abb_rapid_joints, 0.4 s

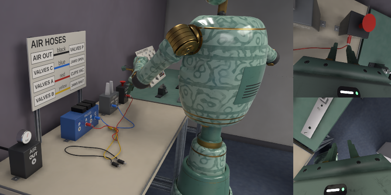R joints -20 66 5 128 71 -94 71, 338 -429 149, 30 -16 -94, -17 -98 11, 34. L joints 46 5 -47 71 45 -96 101, 579 66 105, 42 0 -91, 45 -87 21, 28. Torso joints 432. Base. Camera -710 1078 625, 71 -63 -32, -65 -76 6
T_ROB_R: MoveAbsJ [-20.1,66.4,4.7,127.8,71.2,-93.7,71.4], vmax, fine, tool0;
T_ROB_R: g_MoveTo 33.9;
T_ROB_L: MoveAbsJ [45.6,5.1,-47.1,71.1,45.2,-95.6,101.1], vmax, fine, tool0;
T_ROB_L: g_MoveTo 28.4;
Set_torso [432.1];
Set_base [0.0,0.0,0.0];

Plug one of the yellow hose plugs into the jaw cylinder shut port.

T_ROB_R: MoveAbsJ [-20.0,66.3,4.4,127.8,71.0,-93.8,71.4], vmax, fine, tool0;
T_ROB_L: MoveAbsJ [34.2,21.1,-41.1,98.8,57.3,-111.8,102.7], vmax, fine, tool0;
T_ROB_L: g_MoveTo 24.4;
Set_torso [433.1];
